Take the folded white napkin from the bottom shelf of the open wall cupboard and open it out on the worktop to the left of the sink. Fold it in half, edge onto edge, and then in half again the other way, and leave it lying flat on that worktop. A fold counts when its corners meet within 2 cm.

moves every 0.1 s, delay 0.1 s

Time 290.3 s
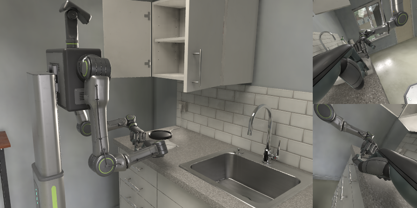C511 R481652610472586544484451586000t573582614i525581650m507552589r488548578l474546571e437621517 L467650641505584447445547569000t525447595i520443648m507448588r488452578l474454571e382618649

hold
Rt501500499
Rt500500501
Rt499500501
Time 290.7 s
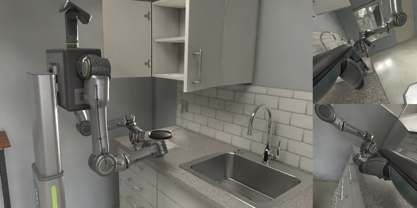C511 R481653610472586543484451586000t573583612i525582650m507552589r488548578l474546571e437621517 L465650643505584447445547569000t525447595i520443648m507448588r488452578l474454571e381618650

hold
Rt499500501 L498500502
Rt499500501 L497500503
L496500505
L495500506
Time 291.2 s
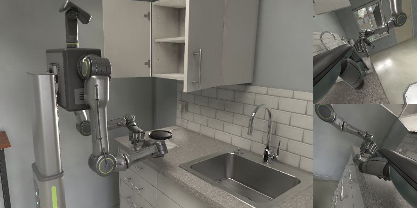C511 R481653610472586543484451586000t571583614i525582650m507552589r488548578l474546571e437621517 L465650644505584447445547569000t525447595i520443648m507448588r488452578l474454571e380618651

Rt499499501 L495497506
L496492504
R499498500 L503485504501500501500
R499492499t499499501 L513479507502499501500
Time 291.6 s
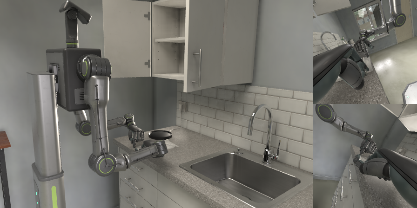C511 R481652611472586543484451586000t570582615i525582650m507552589r488548578l474546571e437621517 L464648646505584447445547569000t525447595i521444648m507448588r488452578l474454571e379618652

R505484501497500499500 L526476511504499503500
R515477503494500498500 L537475515506499504500
R527472507491499497500 L545475517507499504500i500499501
R535471509488498497500t501501499 L549475519507498504500
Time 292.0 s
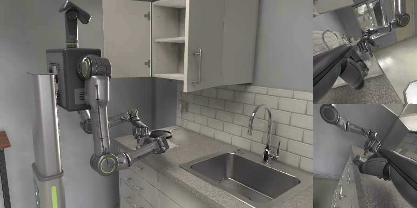C511 R484648611473588540484455588000t569581616i525580649m507552589r488548578l474546571e439621518 L472641649503587451443542571000t525447595i521445648m507448588r488452578l474454571e386616656

R540471511486497496500 L549475519507498504500
R542471510485497496500 L549474519508498505500
R534475509488498496500t501500499 L540478515507498504500i500501500
R521483505t502500499 L525485509
